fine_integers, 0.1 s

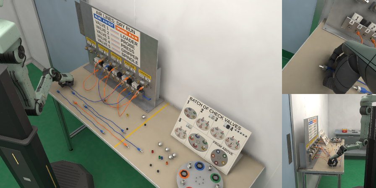R 556 48 2, 11 14 -98, 80 -60 0, 0, tips 22 42 128, 27 67 130, 8 52 83, -13 49 74. Base. Camera -844 -903 1464, 69 18 -70, 25 -97 0
55560,4777,181,-27319,-13656,-2511,0,2186,4153,12760,2708,6710,12975,798,5222,8299,-1332,4851,7407,0,0,0

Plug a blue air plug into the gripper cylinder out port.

55356,4345,1459,-27319,-13663,-2510,0,2397,5308,12263,2671,5662,12425,798,5221,7905,-1332,4900,7108,0,0,1
